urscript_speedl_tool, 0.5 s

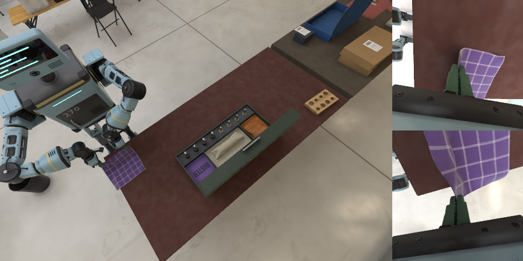R -729 1142 351, 11 98 -14, 60 -18 -78, 2. L -581 1141 465, 10 98 -14, 60 -17 -78, 2. Base. Camera 2036, -8 89 45, 100 9 0

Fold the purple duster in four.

speedl(in_tool([-0.001, -0.058, 0.033, 0.07, 0.00, 0.00]), a=5) # right
rq_move(255) # right
speedl(in_tool([-0.002, -0.059, 0.034, 0.06, -0.01, 0.00]), a=5) # left
rq_move(254) # left
set_base([0.000, 0.000, 0.000])
